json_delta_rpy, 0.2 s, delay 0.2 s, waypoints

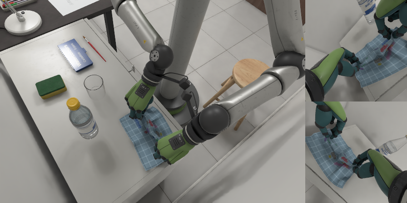R 534 234 41, 3 1 -100, 99 14 3, 0, tips 16 44 122, 23 56 125, 6 56 124, -10 43 56, -22 42 51. L 568 385 38, 1 0 -100, -94 35 -1, 0, tips 16 -44 122, 24 -57 125, 6 -55 124, -11 -43 56, -22 -42 51. Camera 749 451 684, -38 -31 -87, -71 70 6

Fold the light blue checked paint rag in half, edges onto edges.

{"right": {"position": {"x": 0.4, "y": 0.0, "z": -0.6}, "rotation": {"roll": 0.0, "pitch": 0.3, "yaw": 0.4}, "grip": 0.01, "thumb": {"thumb_x": 1.2, "thumb_y": 6.4, "thumb_z": -2.2}, "index": {"index_x": -0.9, "index_y": -5.3, "index_z": -1.9}, "middle": {"middle_x": -0.3, "middle_y": -3.0, "middle_z": -1.1}, "ring": {"ring_x": 0.0, "ring_y": -0.4, "ring_z": 0.4}, "little": {"little_x": 0.3, "little_y": -0.1, "little_z": 0.6}}, "left": {"position": {"x": 2.9, "y": -0.2, "z": -16.1}, "rotation": {"roll": 0.7, "pitch": 1.9, "yaw": 0.0}, "grip": 0.19, "thumb": {"thumb_x": -1.0, "thumb_y": 16.0, "thumb_z": 2.0}, "index": {"index_x": -0.1, "index_y": -10.1, "index_z": 1.0}, "middle": {"middle_x": 1.0, "middle_y": -12.0, "middle_z": 1.0}, "ring": {"ring_x": 1.0, "ring_y": 4.0, "ring_z": 5.0}, "little": {"little_x": 1.0, "little_y": 1.0, "little_z": 4.0}}}
